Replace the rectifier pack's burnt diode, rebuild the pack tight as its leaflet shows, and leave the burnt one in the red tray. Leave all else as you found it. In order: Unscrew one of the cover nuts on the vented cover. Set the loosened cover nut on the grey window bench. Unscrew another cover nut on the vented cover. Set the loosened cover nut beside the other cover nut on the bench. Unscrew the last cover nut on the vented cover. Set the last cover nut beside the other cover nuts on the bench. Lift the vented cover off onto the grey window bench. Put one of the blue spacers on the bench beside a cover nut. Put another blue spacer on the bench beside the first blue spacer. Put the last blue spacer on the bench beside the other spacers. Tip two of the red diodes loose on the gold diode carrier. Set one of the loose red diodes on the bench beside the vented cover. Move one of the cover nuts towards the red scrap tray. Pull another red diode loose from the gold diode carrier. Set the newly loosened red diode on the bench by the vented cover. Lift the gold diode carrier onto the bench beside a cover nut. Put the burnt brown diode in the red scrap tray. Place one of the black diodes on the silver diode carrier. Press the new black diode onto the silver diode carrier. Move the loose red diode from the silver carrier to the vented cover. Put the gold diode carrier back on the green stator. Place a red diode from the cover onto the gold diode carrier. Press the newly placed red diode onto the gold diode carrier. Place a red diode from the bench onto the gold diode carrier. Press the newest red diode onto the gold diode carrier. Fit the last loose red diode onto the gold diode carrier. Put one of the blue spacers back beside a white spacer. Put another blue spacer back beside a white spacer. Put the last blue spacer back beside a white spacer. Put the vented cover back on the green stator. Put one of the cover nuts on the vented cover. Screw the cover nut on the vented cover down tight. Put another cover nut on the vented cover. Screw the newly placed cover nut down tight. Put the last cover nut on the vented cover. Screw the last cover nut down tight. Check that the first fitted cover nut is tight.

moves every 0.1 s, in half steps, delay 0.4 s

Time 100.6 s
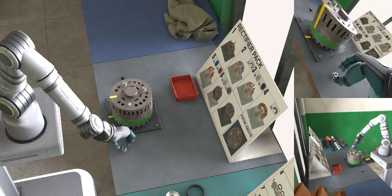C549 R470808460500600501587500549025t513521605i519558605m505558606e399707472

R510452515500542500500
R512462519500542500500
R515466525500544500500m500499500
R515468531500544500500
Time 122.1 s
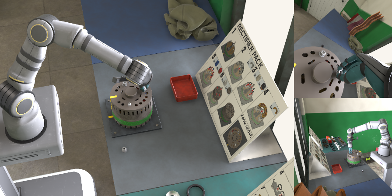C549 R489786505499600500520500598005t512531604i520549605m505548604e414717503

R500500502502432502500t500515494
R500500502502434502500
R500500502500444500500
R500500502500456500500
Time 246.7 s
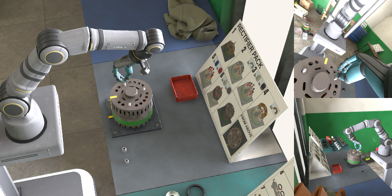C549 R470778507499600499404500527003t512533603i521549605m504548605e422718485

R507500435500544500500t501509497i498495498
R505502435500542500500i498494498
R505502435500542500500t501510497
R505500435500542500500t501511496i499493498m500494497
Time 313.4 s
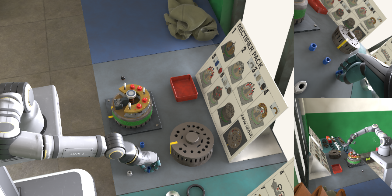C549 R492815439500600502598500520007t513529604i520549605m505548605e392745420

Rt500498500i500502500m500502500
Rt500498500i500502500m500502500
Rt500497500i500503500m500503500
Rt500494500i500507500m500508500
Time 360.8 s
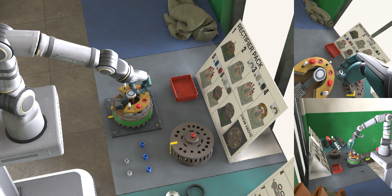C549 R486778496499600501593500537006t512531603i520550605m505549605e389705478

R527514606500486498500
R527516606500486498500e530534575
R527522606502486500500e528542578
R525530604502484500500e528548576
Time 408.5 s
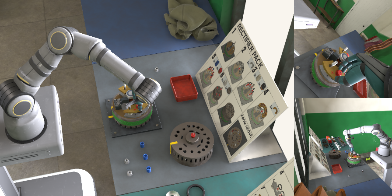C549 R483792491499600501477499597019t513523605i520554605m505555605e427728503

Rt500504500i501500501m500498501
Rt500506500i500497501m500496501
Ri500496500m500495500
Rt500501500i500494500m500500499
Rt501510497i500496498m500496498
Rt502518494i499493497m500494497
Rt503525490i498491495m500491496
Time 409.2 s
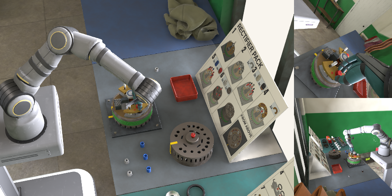C549 R483792491499600501476499597016t513524605i520552606m505554606e427728503

Rt503523491i498491497
hold
hold
hold
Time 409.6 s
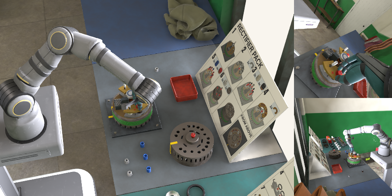C549 R483792491499600501477499597011t512526605i520549605m505550604e427728503

R502500500506500501500
R502496500512500503500
R502492498517500504500
R500488498519500504500
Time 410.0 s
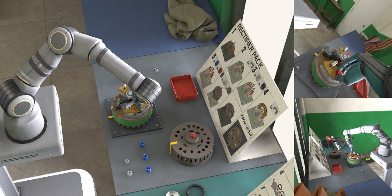C549 R483792491499600500476499597010t512526605i520548605m505549603e427728503

R500482498519500504500
R500478498519500504500
R500472500514498503500
R500468502
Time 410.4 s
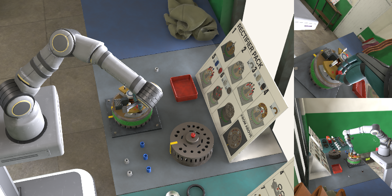C549 R484792490497600507477492597010t512527605i520548605m506550604e429729502

R498466502506500501500
R498466504
R500468504
R500470504
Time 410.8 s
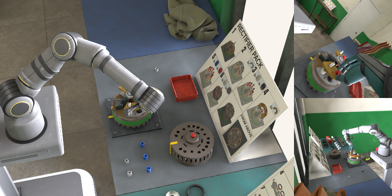C549 R484788490495598517476482596009t512527604i520549605m506550604e430729498

R501478506
R499486508
R499496514
R500500516
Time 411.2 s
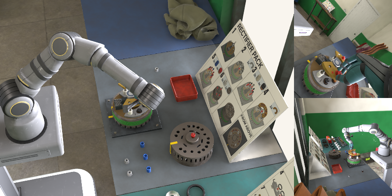C549 R484782490494598518477481595009t512527604i520549605m506550604e430728497

R500506516500500500500
R500512516498500498500
R500514516494498499500
R500514516490498497500m499497499
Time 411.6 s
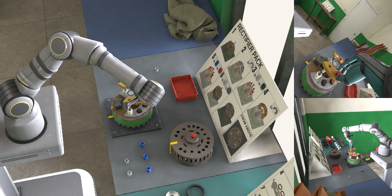C549 R484780491494598518477481595009t512526604i520547605m505548603e429727497

R500512516486498497500i499496498
R499508510485500495500t502521492i499494497m500496498
R500502502t501511495i499495498m500497499
R500500498496500498500t502509496
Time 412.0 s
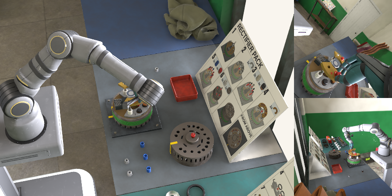C549 R484782491495599515477484596009t513524605i519545604m505546602e428727498

Rt499492504i501502502m500502504
Rt500497502i500501500m500503502
Rt499493503i501501501m501503502
Ri500501500
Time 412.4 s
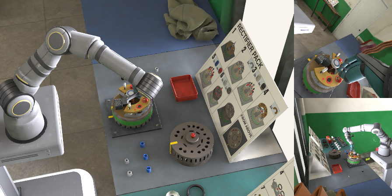C549 R484783493497600508476492597000t513540600i519545604m505544602e426726501

Rt500493502i501507502m500498499
Rt500482503i500520503m499490488
Rt500470502i496531502m499486472
Rt500465499i493533498m499492465
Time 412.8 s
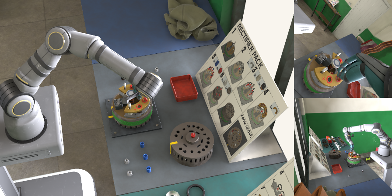C549 R484783493497600507476492597000t513534603i520546605m505547604e426726501

Rm500499475
Rt501483497i496513496m501502486
Ri498506498
Rm501501496
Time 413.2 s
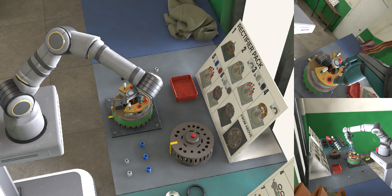C549 R484783493497600507476492597036t512507607i517577608m504534578e426726501

hold
Rt500501500i500498500
R504498502498504500500t500506501i500492501
R507498505496508500500t500509498i500488495
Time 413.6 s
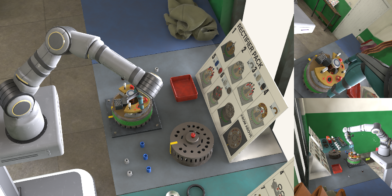C549 R484783493497600507476492597059t513490604i513588604m505536564e426726501

R511498511494508499500t500512494i500486488
R516500516494504499500t499513488i500488487
R520502520492500499500t500511488i501491491
R520506520492500499500t500511492i501490497
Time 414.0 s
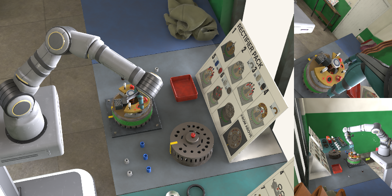C549 R484783493497600507477493597054t513494604i513583605m505537563e426726501

R518510516t501510496i501494499
R513512511t500508499i500495500
R509514505t500504499i500497500
R504514502
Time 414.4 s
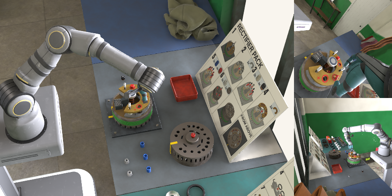C549 R487784496498600502479498598030t513509593i513567592m505537563e426727503

R500512500i500499500
R500510498t500499500
R500506498t501500500i500497499m500500499
Ri500499500
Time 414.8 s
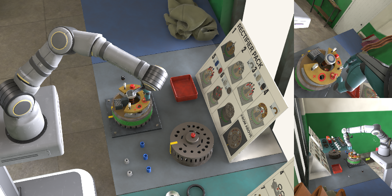C549 R489786498498600501480499598018t513518590i514560591m505537563e427729504

Rt500501500i500501500
R500500500t500501500
Ri500501500m500500501
hold
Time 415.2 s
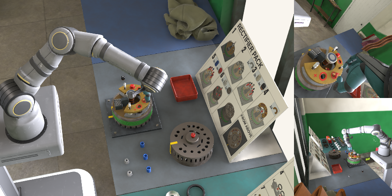C549 R489788498498600501480499598017t514518590i514559591m505537562e428729504

hold
R502492498500492500500
R504486498500484500500
R504480498500476500500
R502478500500472500500
R500480500500472500500
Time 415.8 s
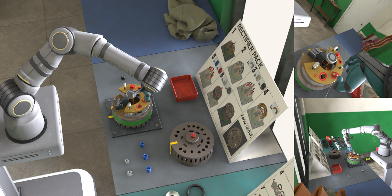C549 R489788498498600501480499598017t514519590i514560591m505537563e428730504

R500484500500476500500
R500490498500484500500
hold
hold
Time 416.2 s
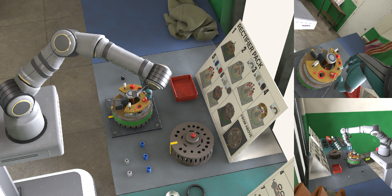C549 R490785498498600500467499594017t514519590i514560591m505537563e430731503

hold
hold
hold
Rt500498504i499503505
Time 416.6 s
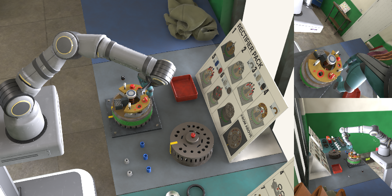C549 R489783498499600500456499590017t514519590i514560591m505537563e431732502

Rt500491511i498512512
Rt501483514i499522513
Rt499476509i500522507
Rt499480503i501516501
Rt499487499
Rt499494499
Ri500501500
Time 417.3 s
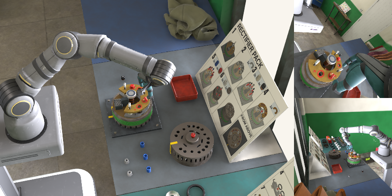C549 R489783498498600500456499590038t515507603i512578605m505537563e431732502

Rt500507501i500498501
R500500500502500496500t500513501i500492501
R500500500503500494500t500515501i500488501
R500498500503500494500t500512500i500489501
R500498498t500511500i500488500
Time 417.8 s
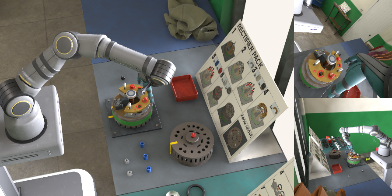C549 R489783498498600500456499590060t513490603i513589604m505537563e431732502

Rt500513500i500488500
Rt500513500i500489500
Rt500510500i500489500
Rt500508500i500488500
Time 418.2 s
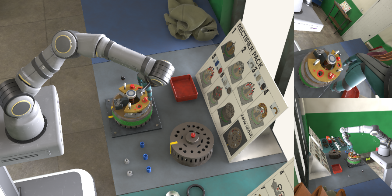C549 R489783498501600501456499590040t513505605i513577605m505537563e430731502

Rt500501499i500496499m500500499
Rt500506498i500492498m500500497
Rt500501500i500499500m500499500
R500504500502500498500t500503500i500496500m500499500
